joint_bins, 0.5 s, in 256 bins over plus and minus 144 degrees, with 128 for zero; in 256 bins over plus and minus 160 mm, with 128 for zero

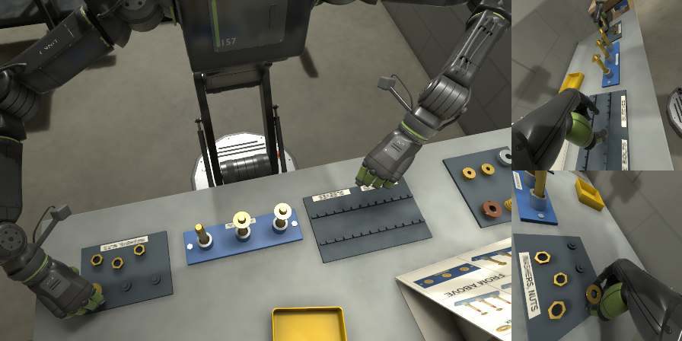R joints 50 67 -57 71 105 -54 -50, 515 -440 29, 0 0 -100, 77 64 0, 22, tips 15 19 125, 15 69 126, 7 43 74, -10 41 66, -22 39 59. L joints 99 68 -108 118 97 -44 -15, 420 203 123, 0 0 -100, -50 87 0, 19, tips 15 -23 124, 15 -71 125, 6 -43 74, -10 -40 65, -21 -39 60. Torso joints 437. Base. Camera 693 -129 786, -46 12 -88, 23 97 1

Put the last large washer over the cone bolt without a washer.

132 133 129 142 123 124 142 14 129 137 127 129 124 126 128 128 124 128 128 125 129 128 125 128 128 128 128 128 128 128 50 128 128 128 128 128 128 128 128 128 128 128 128 128 128 128 128 128 128 128
